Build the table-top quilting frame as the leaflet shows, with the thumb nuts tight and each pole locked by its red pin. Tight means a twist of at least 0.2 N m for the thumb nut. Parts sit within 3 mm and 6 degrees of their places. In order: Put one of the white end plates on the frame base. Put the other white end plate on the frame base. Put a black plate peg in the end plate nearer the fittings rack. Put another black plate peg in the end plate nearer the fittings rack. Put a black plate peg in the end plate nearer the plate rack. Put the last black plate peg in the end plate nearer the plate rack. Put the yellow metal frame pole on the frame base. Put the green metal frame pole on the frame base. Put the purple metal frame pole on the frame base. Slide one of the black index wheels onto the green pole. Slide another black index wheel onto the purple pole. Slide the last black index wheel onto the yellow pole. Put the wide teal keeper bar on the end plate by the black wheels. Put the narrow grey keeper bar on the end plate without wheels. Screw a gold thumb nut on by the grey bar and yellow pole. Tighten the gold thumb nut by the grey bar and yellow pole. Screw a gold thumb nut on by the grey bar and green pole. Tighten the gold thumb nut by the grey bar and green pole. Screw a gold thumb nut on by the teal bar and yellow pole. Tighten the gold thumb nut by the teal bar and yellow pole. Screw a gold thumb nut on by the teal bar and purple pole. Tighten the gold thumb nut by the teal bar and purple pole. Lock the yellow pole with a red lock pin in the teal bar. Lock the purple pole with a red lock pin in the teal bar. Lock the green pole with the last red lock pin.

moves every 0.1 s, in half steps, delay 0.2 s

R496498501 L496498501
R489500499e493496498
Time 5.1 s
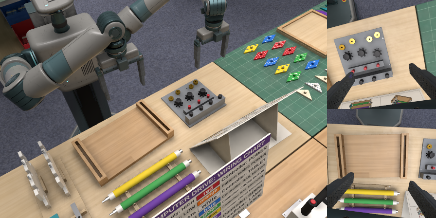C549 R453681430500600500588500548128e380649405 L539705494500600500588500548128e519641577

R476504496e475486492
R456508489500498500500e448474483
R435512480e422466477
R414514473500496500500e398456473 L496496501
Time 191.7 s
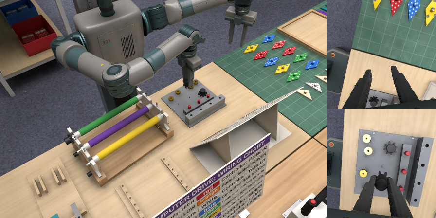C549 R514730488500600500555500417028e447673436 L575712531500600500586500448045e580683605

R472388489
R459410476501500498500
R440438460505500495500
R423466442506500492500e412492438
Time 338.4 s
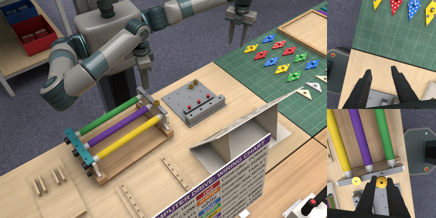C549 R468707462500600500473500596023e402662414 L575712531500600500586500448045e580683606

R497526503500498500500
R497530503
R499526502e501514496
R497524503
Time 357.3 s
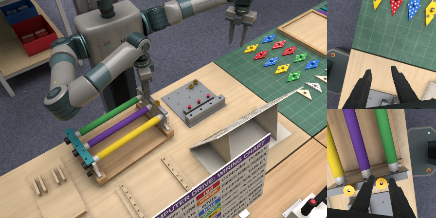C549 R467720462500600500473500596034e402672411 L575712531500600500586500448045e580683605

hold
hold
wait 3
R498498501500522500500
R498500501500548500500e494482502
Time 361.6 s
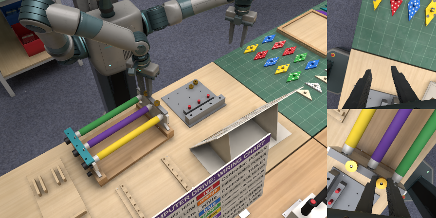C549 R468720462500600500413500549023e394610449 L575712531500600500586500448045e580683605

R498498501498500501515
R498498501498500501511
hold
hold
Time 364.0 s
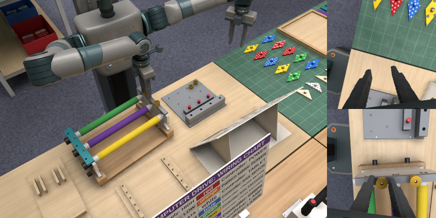C549 R468720462500600500553500415034e394642421 L575712531500600500586500448045e580683606

R498498501500364500500
R498498501500364500500
R499500502500364500500e516550483
R498500501500364500500
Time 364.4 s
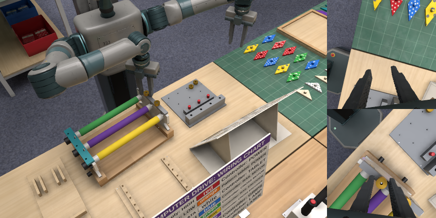C549 R468720462500600500597500477034e395651417 L575712531500600500586500448045e580683606

R496500501500364500500
R496500501500364500500e517548487
R496498501498364501500
R498498501498364501500
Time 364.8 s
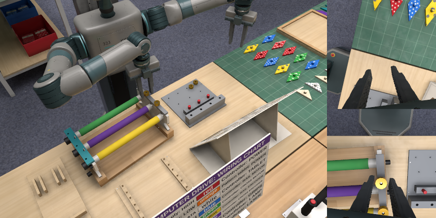C549 R468720462500600500585499552034e397659414 L575712531500600500586500448045e580683606

R498498501498364501500e518544491
R498500501500368500500
R496498501500386500500
R496498501500410500500
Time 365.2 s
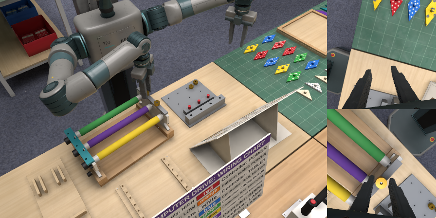C549 R468720462500600500524500597034e400667412 L575712531500600500586500448045e580683606

R498498501500444500500
hold
hold
hold
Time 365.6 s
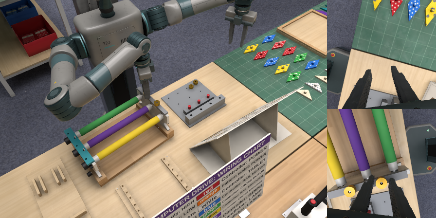C549 R468720462500600500475500597034e402672411 L575712531500600500586500448045e580683606

hold
R496500501500500500466
hold
hold
hold
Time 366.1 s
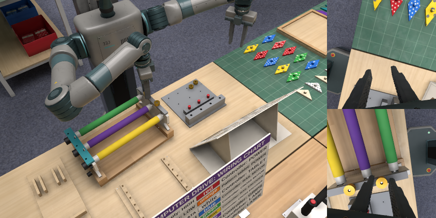C549 R468720462500600500473500596024e402673411 L575712531500600500586500448045e580683606

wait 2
R498500501500522500500
R496500499500546500500e492482502
R496500501500582500500
R496500501500608500500
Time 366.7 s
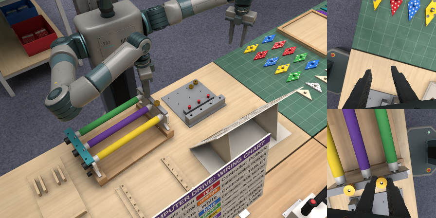C549 R468720462500600500475500597023e402673411 L575712531500600500586500448045e580683606

R496498501500626500500e488458509
R496498501500634500500
R496498501500636500500
R496498501500636500500e487454512
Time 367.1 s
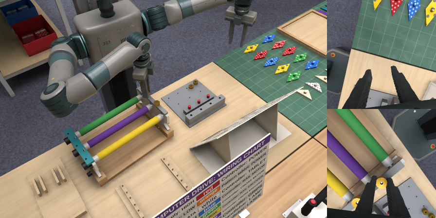C549 R468720462500600500529500596023e400667412 L575712531500600500586500448045e580683606

R496500501500636500500
R496500501502636499500e485452514
R494500502502636499500
R494500502502636499500
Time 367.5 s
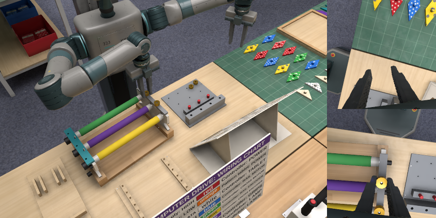C549 R468720462500600499588500547023e397659414 L575712531500600500586500448045e580683606

R497500503502638499500e490454519
R497500503502638499500
R497500503500636500500
R497498503500636500500e492450525
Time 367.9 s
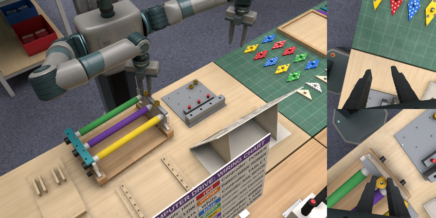C549 R467720461500600500596500471023e395651417 L575712531500600500586500448045e580683606

R497498503500636500500
R497498503502636499500e493446531
R499498502502636499500
R498498501502636499500
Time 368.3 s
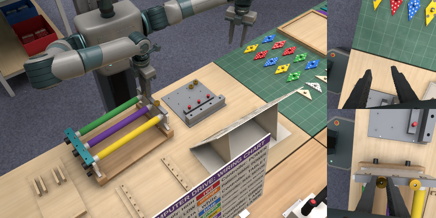C549 R467720462500600500547500412023e393643421 L575712531500600500586500448045e580683606

R498498501500638500500e499444537
R498498501500638500500
R498500501500636500500e502440547
R498500501500636500500
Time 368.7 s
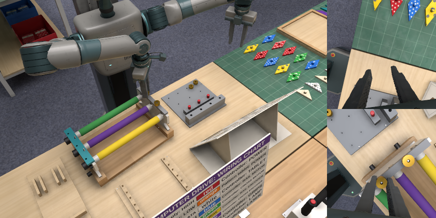C549 R467720462500600500471500404023e392633426 L575712531500600500586500448045e580683606

R498498501500636500500
R498498501500636500500
R498498501500636500500e512440563
R498498501500634500500
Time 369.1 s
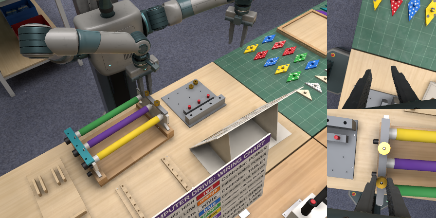C549 R467720462500600500412500453023e392623434 L575712531500600500586500448045e580683606

R498498501500616500500
R498498501500590500500
R496498501500556500500
hold
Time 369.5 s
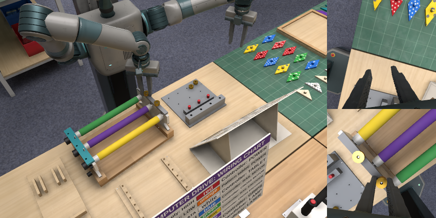C549 R468720462500600500404500526023e393614445 L575712531500600500586500448045e580683605

hold
hold
hold
hold
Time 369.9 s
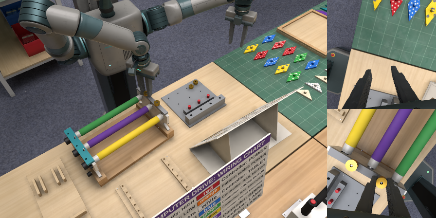C549 R468720462501600500413501549023e394611449 L575712531500600500586500448045e580683605

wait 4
R496498501500500500515
R496498501501500502511
hold
hold
hold
